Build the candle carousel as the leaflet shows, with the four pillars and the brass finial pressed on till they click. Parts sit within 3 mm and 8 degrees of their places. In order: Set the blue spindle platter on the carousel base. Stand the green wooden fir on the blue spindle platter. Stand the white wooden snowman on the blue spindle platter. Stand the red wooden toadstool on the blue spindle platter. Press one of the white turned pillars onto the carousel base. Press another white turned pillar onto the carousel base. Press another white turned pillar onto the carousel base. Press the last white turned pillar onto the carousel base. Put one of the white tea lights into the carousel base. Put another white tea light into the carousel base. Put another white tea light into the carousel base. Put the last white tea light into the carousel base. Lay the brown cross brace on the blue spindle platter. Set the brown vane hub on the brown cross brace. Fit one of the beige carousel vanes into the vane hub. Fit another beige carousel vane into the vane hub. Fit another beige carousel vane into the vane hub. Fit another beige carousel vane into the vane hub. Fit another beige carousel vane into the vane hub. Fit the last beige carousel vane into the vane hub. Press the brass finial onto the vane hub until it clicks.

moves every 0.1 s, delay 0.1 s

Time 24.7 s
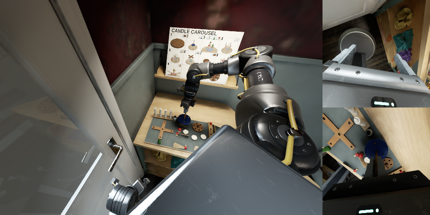C546 R540649380500600500561500579008e589550358 L471673272509597524572477566110e446646188 E462547

R512483493
R528485485
R543493478
R553498474
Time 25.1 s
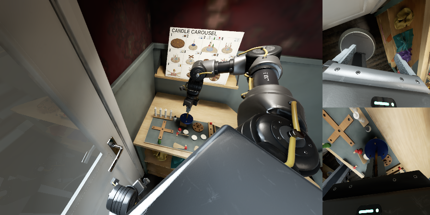C546 R546644377500600500561500579008e596549354 L472673272509597524571477566110e446646188 E462547

R555500473
R555500472499501500500
R553499472
R553499472
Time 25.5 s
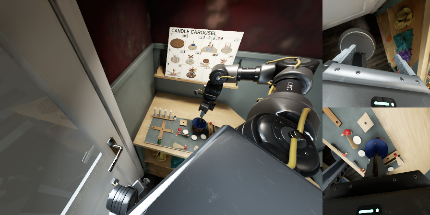C546 R567644367500600500561500579008e616553338 L471673272509597524572477566110e446646188 E462547

R553501472e535501450
R553501473e530489452
R553500473500501499500e525481453
R552500474e520484454
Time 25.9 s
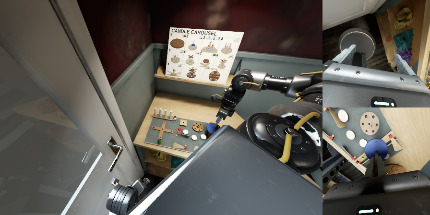C546 R592644355499600500562501579008e633552313 L471673272509597524572477566110e446646188 E462547

R551500475
R552500475
R552499475
R554498474e509494457
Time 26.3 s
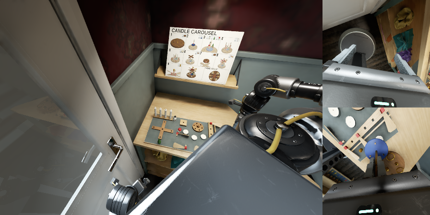C546 R613644344500600500562500578008e639547295 L471673272509597524572477566110e446646189 E462547

R556498473
R553498473500501500500
R549500474
R536508480e502502479
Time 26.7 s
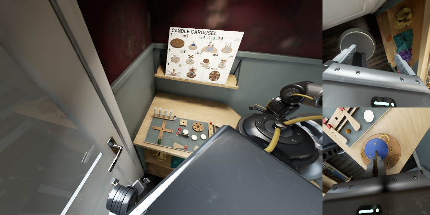C546 R635643334500600500563501578008e641544280 L471673272509597524572477566110e446646189 E462547

R522515488
R509515496
R503511499500500499500
hold
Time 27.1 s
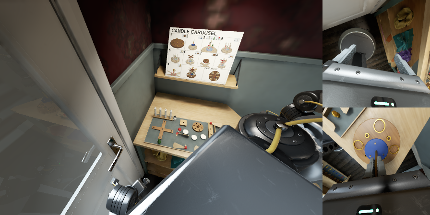C546 R644649329500600500563500578008e641547278 L471673272509597524572477566110e446646189 E462547

hold
hold
hold
hold
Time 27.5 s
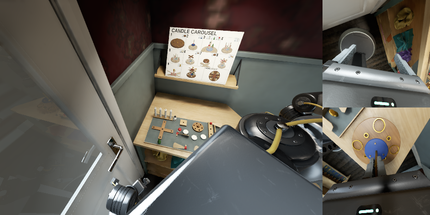C546 R644649329500600500563500578008e642547278 L471673272509597524572477566110e446646189 E462547

R499500501500499500500
R498501501
R498501501500499500500
R498501500
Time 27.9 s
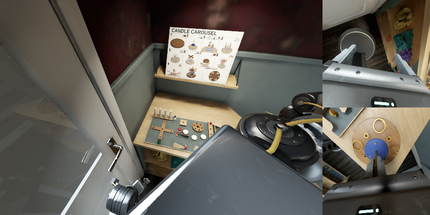C546 R643650330500600500562500578008e641547279 L471673272509597524572477566110e446646188 E462547

R499504500
R499507500
R500508500
R499508500
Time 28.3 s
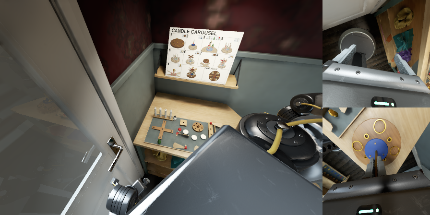C546 R643652330501600500562500579008e642548280 L471673272509597524572477566110e446646189 E462547

R499508500
R500507500
hold
hold
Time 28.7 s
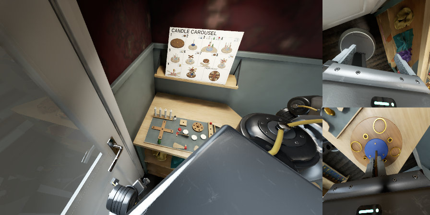C546 R643655330500600500562500579008e641550280 L471673272509597524572477566110e446646189 E462547

hold
R500502500500500501514
R499502500500500501506
hold
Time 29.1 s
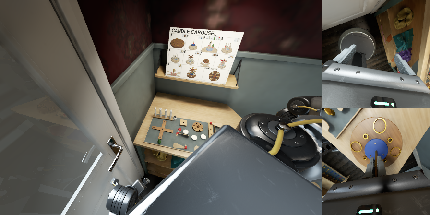C546 R643655330500600500562500579015e642550281 L472673272509597524572477566110e446646189 E462547

R500500500
R500497499
R500488499
R499476499e500487493
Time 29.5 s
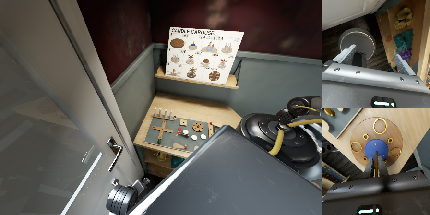C546 R643655330500600500562500579014e641549280 L471673272509597524572477566110e446646188 E462547

R499461499e500480487
R499451499e499475486
R494447501e497468491
R486451504500502500500e495462497
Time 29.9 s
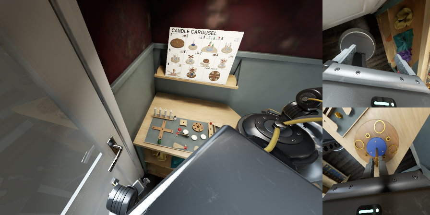C546 R643641330500600500562500579014e641542276 L471673272509597524572477566110e446646188 E462547

R469472510501504500500e495475509
R454495515501506500524e498495518
R446509519501507501500e500510526
R446510521501507501500e500513530
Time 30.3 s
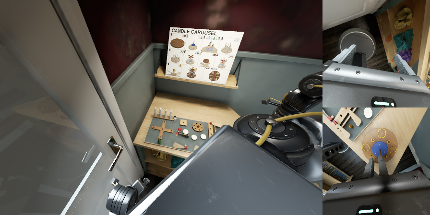C546 R629629334500600501566499575017e640534281 L472673272509597524572477566110e446646189 E462547

R446511519501507501500
R445512516502507501500
R444512515502508501500
R444511515501508501500
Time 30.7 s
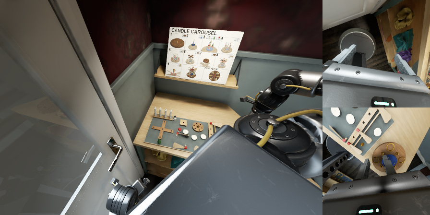C546 R610633340500600503573498569038e639538292 L471673272509597524572477566110e445646189 E462547

R445512514501507501500
R444513514501507501500e482520551
R446512511502507501500e478520550
R450509509502507501500
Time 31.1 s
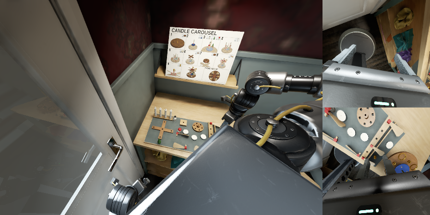C546 R587638346499600505580498560038e633544312 L471673272509597524572477566110e446646189 E462547

R461507505501506501500
R473505503501504501500
R480504501501503501500
R479504500500503500500
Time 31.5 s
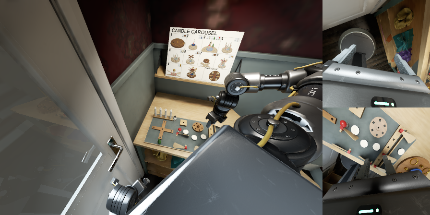C546 R570642349498600507585498553038e624550329 L472673272509597524572477566110e446646188 E462547

R467506501500504500500
R454509502501506501500
R445510501502507501500
R442510498502507501500
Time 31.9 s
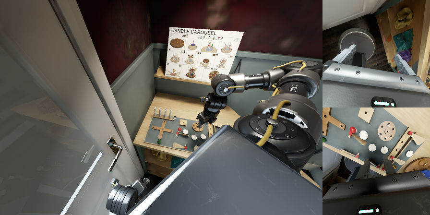C546 R555645349498600508588498547038e610557344 L471673272509597524572477566110e445646189 E462547

R442510496501507501500e439517543
R443511494501507501500e432509540
R444511494501507501500e429500536
R445511493501508501500e427496530
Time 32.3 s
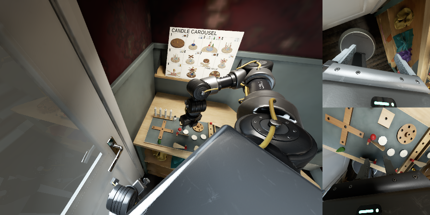C546 R531650348498599510592498538038e583562360 L471673272509597524572477566110e445646189 E462547

R445511492502508501500e423495524
R444511489502507501500e420494518
R444512488501507501500e422497510
R448512490501507501500
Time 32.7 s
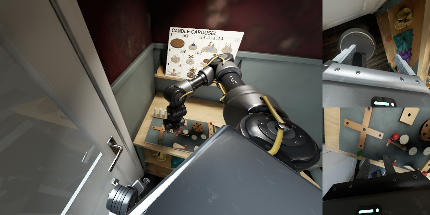C546 R509654344497599512596499528038e551559367 L472673272509597524572477566110e446646189 E462547

R461515492501505501500
R477518495501503501500
R491516498
R498511500
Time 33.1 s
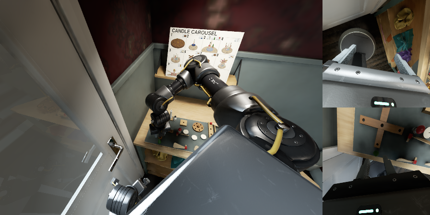C546 R495661341498599514598499521038e538565367 L472673272509597524572477566110e446646189 E462547

R500505500
hold
hold
R502509500
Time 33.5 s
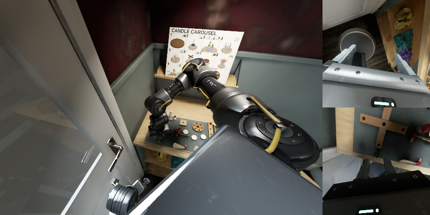C546 R494663341497599514598500522038e537566366 L471673272509597524572477566110e446646189 E462547

R503519501
R504527500
R501529499
R500529499
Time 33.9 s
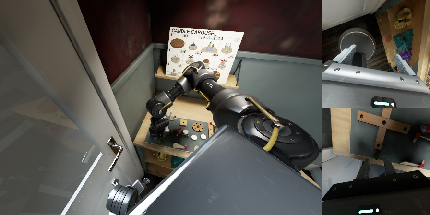C546 R495671341497599514598500522038e538573365 L471673272509597524572477566110e446646188 E462547

R499525500
R500518500
R500511500
R500504501500500501500
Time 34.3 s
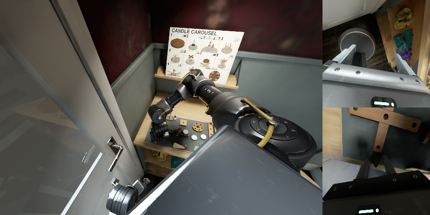C546 R495680341498599514598499522038e539579364 L472673272509597524572477566110e446646189 E462547

R500501500
hold
R500500500500500500462
hold
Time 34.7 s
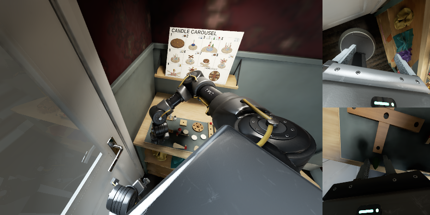C546 R495681341497599514598500522038e539579363 L471673272509597524572477566110e446646189 E462547

hold
hold
hold
hold
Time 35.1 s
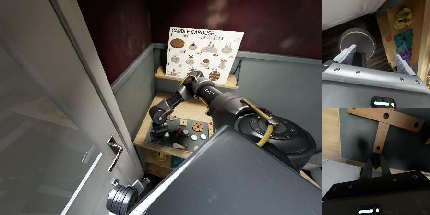C546 R495681341497599514598500522022e539579364 L471673272509597524572477566110e446646189 E462547

R500498499
R500493499e497493502
R499486500
R499479500
R500476500
